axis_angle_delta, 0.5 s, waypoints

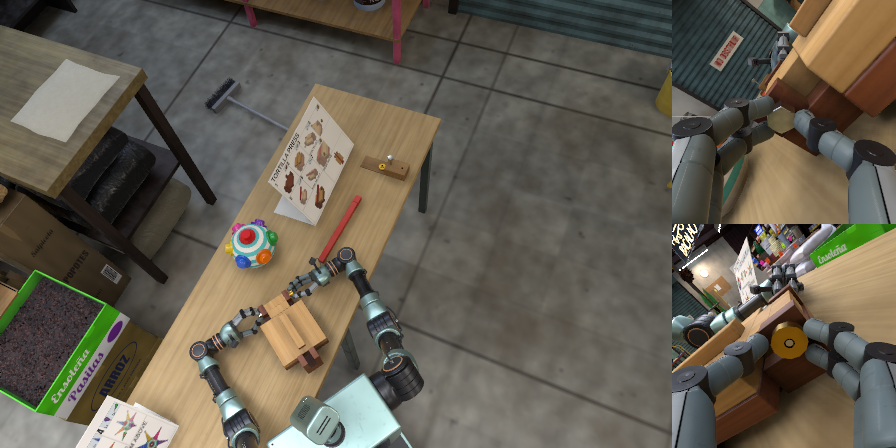R 587 -135 59, 1 100 0, 81 -1 -58, 29, tips 0 -21 145, 12 24 147, -12 25 147. L 592 22 55, -1 -100 0, -54 1 -84, 14, tips 0 16 145, 12 -15 146, -12 -15 146. Base. Camera -145 -68 1845, 43 -17 -88, -55 -83 -11

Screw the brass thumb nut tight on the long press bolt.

right position: 0.0 0.0 -0.2; rotation: -0.01 -1.00 0.00 43.9; gripper: 1.4; thumb: 0.0 0.6 0.0; index: 0.0 -0.1 0.0; middle: 0.0 -1.1 0.0
left position: 0.0 0.1 0.1; rotation: 0.00 1.00 0.00 14.6; gripper: 0.0; thumb: 0.0 -2.4 -1.1; index: 0.0 1.9 -0.8; middle: 0.0 1.8 -0.7
base: 0.0 0.0 0.0
